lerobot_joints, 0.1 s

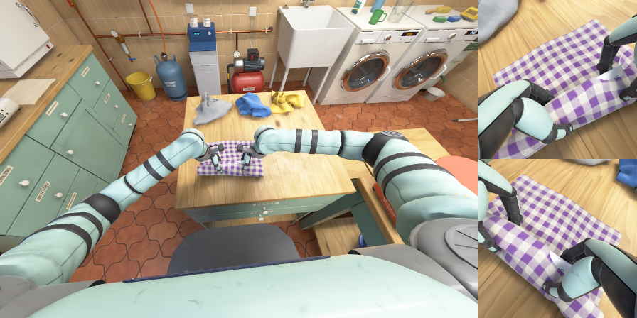R joints 57 43 -75 101 79 -70 102, 407 -60 848, -46 34 -82, 87 0 -49, 13, tips 13 27 104, 18 52 105, 4 54 104. L joints 38 26 -46 97 74 -97 97, 413 33 850, -46 -34 -82, -87 0 49, 18, tips 13 -25 104, 18 -55 105, 4 -56 105. Torso joints 310. Base. Head -6 54. Camera 97 -7 1425, 53 -6 -85, -10 -100 1
{"right_j1.pos": 57.1, "right_j2.pos": 43.1, "right_j3.pos": -74.6, "right_j4.pos": 101.1, "right_j5.pos": 78.9, "right_j6.pos": -70.2, "right_j7.pos": 102.2, "right_grip.pos": 17, "right_thumb_x.pos": 13.0, "right_thumb_y.pos": 26.8, "right_thumb_z.pos": 103.7, "right_index_x.pos": 18.0, "right_index_y.pos": 52.0, "right_index_z.pos": 104.6, "right_middle_x.pos": 3.8, "right_middle_y.pos": 53.7, "right_middle_z.pos": 104.3, "left_j1.pos": 38.1, "left_j2.pos": 26.3, "left_j3.pos": -46.0, "left_j4.pos": 97.1, "left_j5.pos": 73.9, "left_j6.pos": -97.2, "left_j7.pos": 97.0, "left_grip.pos": 22, "left_thumb_x.pos": 13.4, "left_thumb_y.pos": -25.1, "left_thumb_z.pos": 103.8, "left_index_x.pos": 17.6, "left_index_y.pos": -55.2, "left_index_z.pos": 105.1, "left_middle_x.pos": 3.8, "left_middle_y.pos": -56.4, "left_middle_z.pos": 104.6, "t1.pos": 309.6, "forward.pos": 0.0, "left.pos": 0.0, "turn_left.pos": 0.0, "pan.pos": -5.7, "tilt.pos": 54.4}

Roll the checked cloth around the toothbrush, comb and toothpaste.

{"right_j1.pos": 59.2, "right_j2.pos": 41.9, "right_j3.pos": -74.6, "right_j4.pos": 96.2, "right_j5.pos": 90.3, "right_j6.pos": -72.2, "right_j7.pos": 97.5, "right_grip.pos": 0, "right_thumb_x.pos": 13.4, "right_thumb_y.pos": 34.2, "right_thumb_z.pos": 101.7, "right_index_x.pos": 17.0, "right_index_y.pos": 47.7, "right_index_z.pos": 103.4, "right_middle_x.pos": 3.7, "right_middle_y.pos": 52.3, "right_middle_z.pos": 104.0, "left_j1.pos": 41.1, "left_j2.pos": 25.6, "left_j3.pos": -45.7, "left_j4.pos": 92.2, "left_j5.pos": 83.5, "left_j6.pos": -101.3, "left_j7.pos": 97.9, "left_grip.pos": 3, "left_thumb_x.pos": 13.6, "left_thumb_y.pos": -30.9, "left_thumb_z.pos": 102.3, "left_index_x.pos": 17.6, "left_index_y.pos": -50.3, "left_index_z.pos": 103.7, "left_middle_x.pos": 3.8, "left_middle_y.pos": -55.6, "left_middle_z.pos": 104.6, "t1.pos": 309.6, "forward.pos": 0.0, "left.pos": 0.0, "turn_left.pos": 0.0, "pan.pos": -5.7, "tilt.pos": 54.3}
